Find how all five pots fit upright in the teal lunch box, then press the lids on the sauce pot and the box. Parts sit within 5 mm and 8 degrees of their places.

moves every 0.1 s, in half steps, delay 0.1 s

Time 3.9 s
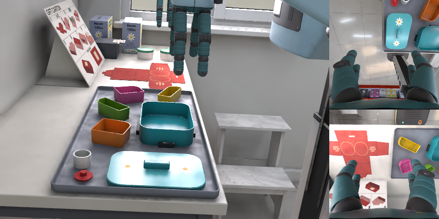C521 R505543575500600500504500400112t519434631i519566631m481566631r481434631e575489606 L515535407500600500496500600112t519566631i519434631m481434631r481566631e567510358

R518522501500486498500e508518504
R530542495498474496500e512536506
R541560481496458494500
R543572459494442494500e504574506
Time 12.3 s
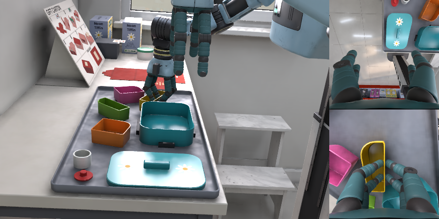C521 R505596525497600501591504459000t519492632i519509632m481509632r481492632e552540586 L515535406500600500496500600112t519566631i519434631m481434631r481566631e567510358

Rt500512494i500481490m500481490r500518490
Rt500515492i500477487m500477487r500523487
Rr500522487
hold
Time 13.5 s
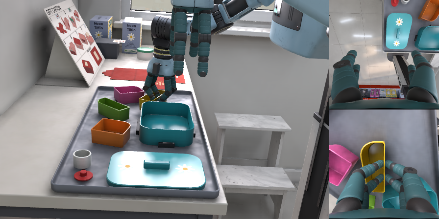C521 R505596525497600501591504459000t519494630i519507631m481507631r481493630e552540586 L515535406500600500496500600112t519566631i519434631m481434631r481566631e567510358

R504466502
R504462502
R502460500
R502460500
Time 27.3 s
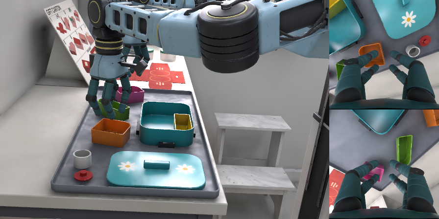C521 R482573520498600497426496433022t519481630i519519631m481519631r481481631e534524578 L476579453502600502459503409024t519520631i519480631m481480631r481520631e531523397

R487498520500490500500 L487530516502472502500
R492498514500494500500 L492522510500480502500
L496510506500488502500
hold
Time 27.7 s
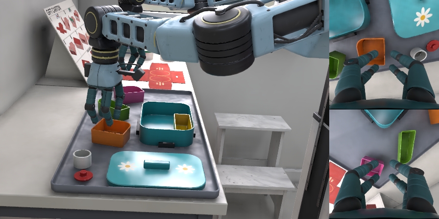C521 R479573524498600497430496429022t519481630i519519631m481519631r481481631e535523580 L474584455501600503475504403024t519520631i519480631m481480631r481520631e530526402

L502500500
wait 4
L504498498
R502498498
hold
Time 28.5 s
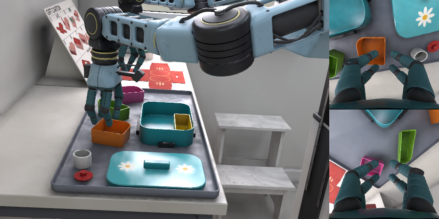C521 R479573524498600497430496429022t519481630i519519631m481519631r481481631e535523580 L473585456501600503476503403024t519520631i519480631m481480631r481520631e530526402

L502498498
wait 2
L504504500
L504510498
L504518498
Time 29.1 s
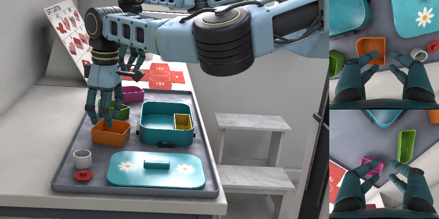C521 R479573524497600497430496429022t519481630i519519631m481519631r481481631e535523580 L474585456501600503476503403024t519520631i519480631m481480631r481520631e530526402

L502526498
L502532500
L502536500
L502534500
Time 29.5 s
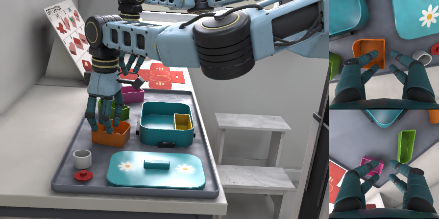C521 R479573524497600497430496429022t519481630i519519631m481519631r481481631e535523580 L473590455501600503476503403024t519520631i519480631m481480631r481520631e531528403

L504530500
L504524498
L502518498
hold
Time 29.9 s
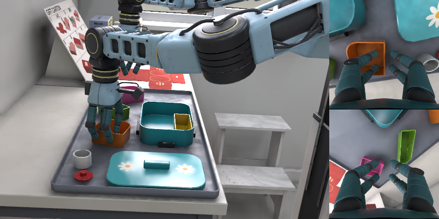C521 R479573524497600497430496429022t519481630i519519631m481519631r481481631e535523580 L474595455501600503476503403024t519520631i519480631m481480631r481520631e531530404

L502504500
hold
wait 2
Lt500496500i500505500m500505500r500495500
hold
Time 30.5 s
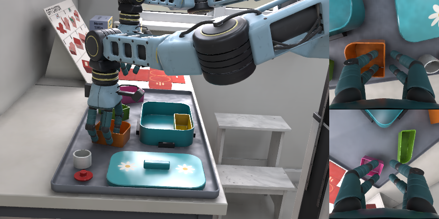C521 R479573524498600497430496429022t519481630i519519631m481519631r481481631e535523580 L474596456501600503476503403024t519520631i519480631m481480631r481520631e531530404

Lt500496500i500505500m500505500
Lt500496500i500505500m500505500r500495500
Lt500496500i500505500m500505500r500495500
Lt500496500i500505500m500505500
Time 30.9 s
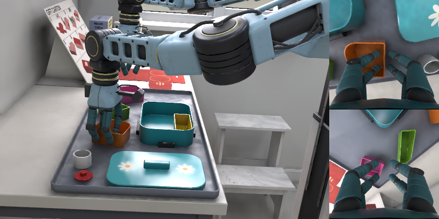C521 R479573524498600497430496429022t519481630i519519631m481519631r481481631e535523580 L474596456501600503476503403014t519516631i519485631m481485631r481515631e531530404

Lt500496500i500505500m500505500r500495500
Lt500496500i500505500m500505500r500495500
Lt500496500i500505500m500505500
Lt500496500i500505500m500505500r500495500
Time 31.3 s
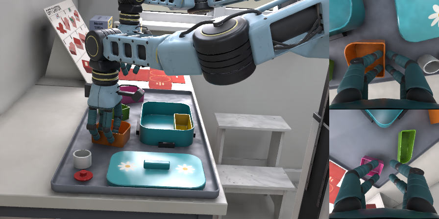C521 R479573524498600497430496429022t519481630i519519631m481519631r481481631e535523580 L474596456501600503476503403004t519511631i519491631m481491631r481509631e531530404

Lt500495500i500500499m500501500r500501500
Lt500495498i500509496m500509496r500491496
Lt500490494i500518490m500518490r500482490
Lt500486492i500526485m500525485r500475486
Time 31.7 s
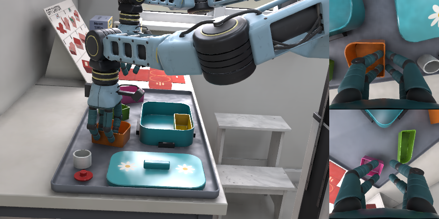C521 R479573524497600497430496429022t519481630i519519631m481519631r481481631e535523580 L474596456501600503476503403000t519508631i519492632m481492632r481509631e531530404

Li500524486
Lt500487493m500523487r500477487
L504494498
L504488498
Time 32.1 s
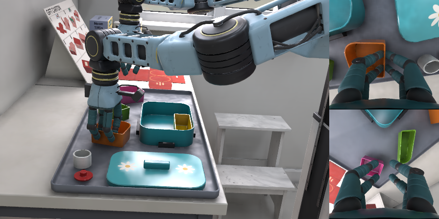C521 R479573524498600497430496429022t519481630i519519631m481519631r481481631e535523580 L474596456501600503476503403000t519507630i519494631m481494631r481507631e531530404

L502480498
L502474498
L500464498
L502456500
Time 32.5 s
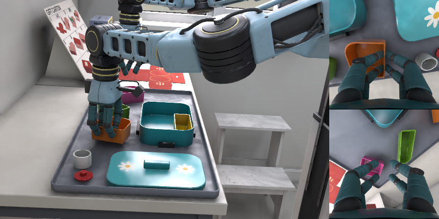C521 R479573524498600497430496429022t519481630i519519631m481519631r481481631e535523580 L474593455501600503476503403000t519507630i519494631m481494631r481507631e531529403

L502452500
L504456500
L504462500
L504470498
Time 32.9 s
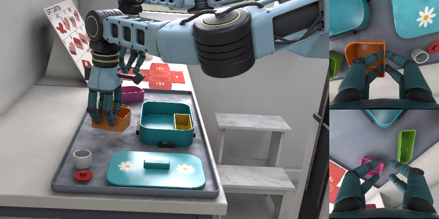C521 R479573524498600497430496429022t519481630i519519631m481519631r481481631e535523580 L474585456500600503476503403000t519507630i519494631m481494631r481507631e530526402

L502480498
hold
hold
hold
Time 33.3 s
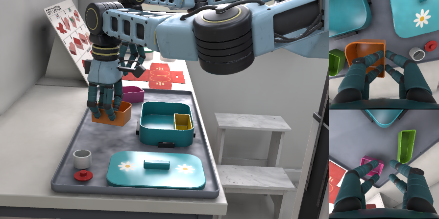C521 R479573524498600497430496429022t519481630i519519631m481519631r481481631e535523580 L474582455501600503476503403000t519507630i519494631m481494631r481507631e530525401

L504496500500506500500
L508496502500512500500
L512496504500520500500
L514498508500528500500
L516498511502534500500
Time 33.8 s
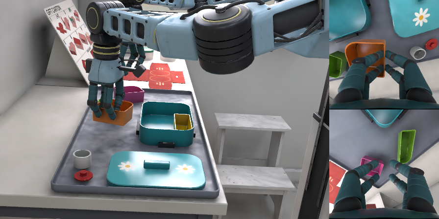C521 R479573524498600497430496429022t519481630i519519631m481519631r481481631e535523580 L474582456501600503470503405000t519507630i519494631m481494631r481507631e530525401

L518498513502540500500
L520498513500542500500
L520498513500544500500
L520498513500544498500
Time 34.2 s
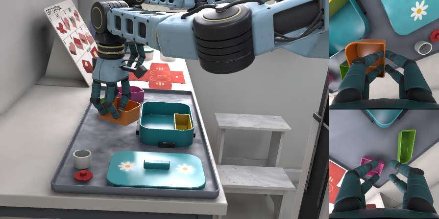C521 R479573524498600497430496429022t519481630i519519631m481519631r481481631e535523580 L477582458502600503449504414000t519507630i519494631m481494631r481507631e530525401

L520496513502544498500
L520498511500544498500
L520498511500544500500
L520498511500544500500
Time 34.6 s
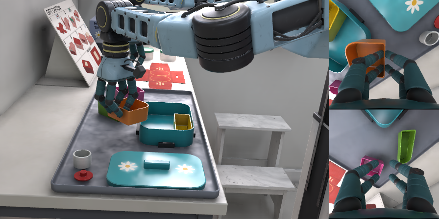C521 R479573524498600497430496429022t519481630i519519631m481519631r481481631e535523580 L480581461503600503428504431000t519507630i519494631m481494631r481507631e530524402

L518498513502544500500
L518498513502544500500
L516500513500544500500
L518500513500542500500
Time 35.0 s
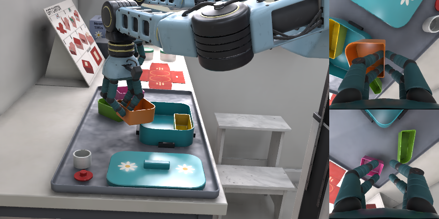C521 R479573524498600497430496429022t519481630i519519631m481519631r481481631e535523580 L483581463504600502412505453000t519507630i519494631m481494631r481507631e530524402

L518500513500542498500
L520498513500544498500
L520498513500544500500
L520498513502544500500
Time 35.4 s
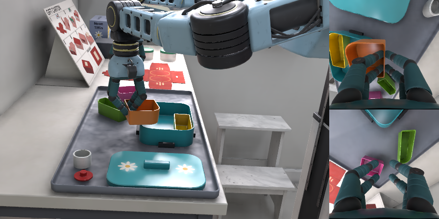C521 R479573524498600497430496429022t519481630i519519631m481519631r481481631e535523580 L486582465505600501403505478000t519507630i519494631m481494631r481507631e529523403

L520498511502544500500
L520498511500544498500
L520498511500544500500
L520500513500542500500
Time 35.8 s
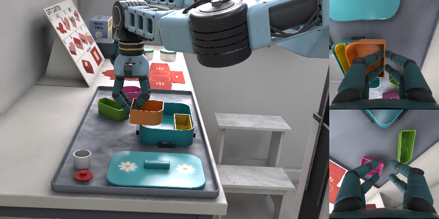C521 R479573524498600497430496429022t519481630i519519631m481519631r481481631e535523580 L489581467505600500400505505000t519507630i519494631m481494631r481507631e529523403

L518500511500542500500
L518500511500544498500
L518500511500544498500
L520500513500544500500
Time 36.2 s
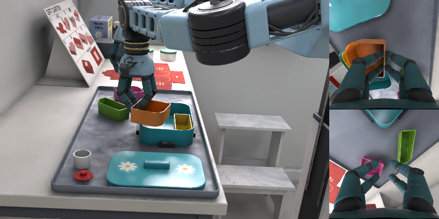C521 R479573524498600497430496429022t519481630i519519631m481519631r481481631e535523580 L492582470505600498405506531000t519507630i519494631m481494631r481507631e528523405

L520500513500544500500
L522500513500544500500
L520500511500544500500t500488494m500523485r500477486
L520500511500542500500
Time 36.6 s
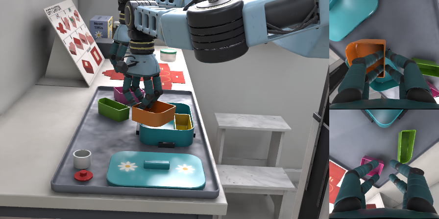C521 R479573524498600497430496429022t519481630i519519631m481519631r481481631e535523580 L495582472505600497417506556000t519507630i519494631m481494631r481507631e528522406

L520500511500544498500
L520502513500544498500
L520502513500544500500
L520502513500542500500
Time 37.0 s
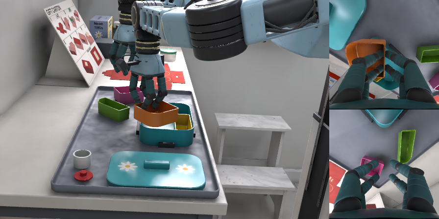C521 R479573524498600497430496429022t519481630i519519631m481519631r481481631e535523580 L498582474505600495435507576000t519507630i519494631m481494631r481507630e527522407

L518502511500542500500
L518502511500544500500
L518504511500544500500
L520504511500544500500
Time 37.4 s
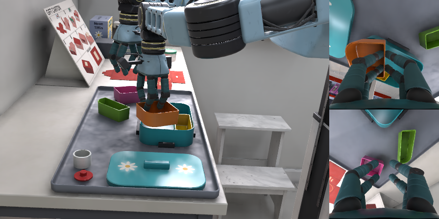C521 R479573524498600497430496429022t519481630i519519631m481519631r481481631e535523580 L501583477503600494458507590000t519507630i519494631m481494631r481507630e527521409

L520504511500542500500
L518502511500540500500
L516502511500536500500
L512502506500528500500
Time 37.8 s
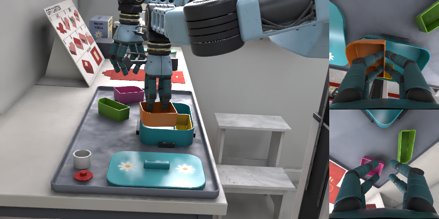C521 R479573524498600497430496429022t519481630i519519631m481519631r481481631e535523580 L504584479501600493483507598000t519507630i519494631m481494631r481507630e527521410

L510500504500520500500
hold
hold
L504500498500502500500
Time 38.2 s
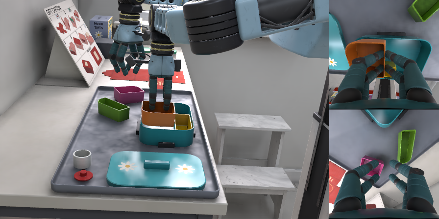C521 R479573524498600497430496429022t519481630i519519631m481519631r481481631e535523580 L505584480501600493497507600000t519507630i519494631m481494631r481507630e526521411

hold
hold
L502500498498500500500
L504504496496500500500
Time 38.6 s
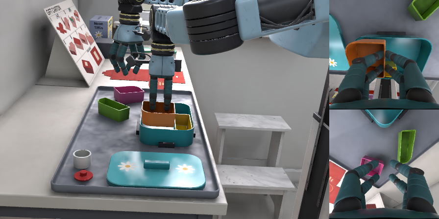C521 R479573524498600497430496429022t519481630i519519631m481519631r481481631e535523580 L505584480501600493498507600000t519507630i519494631m481494631r481507630e526521411

L504510494494500500500
L504516494
L504522496
L504526496
